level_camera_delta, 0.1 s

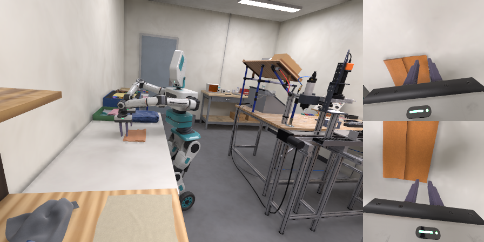R -444 579 1640, 7 99 -7, -99 6 -14, 30. L -414 578 1392, 3 99 10, -99 4 -14, 30. Base. Camera 1455, 3 29 96, 100 -9 0

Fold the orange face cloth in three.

R500502500 L500503500 B500500500
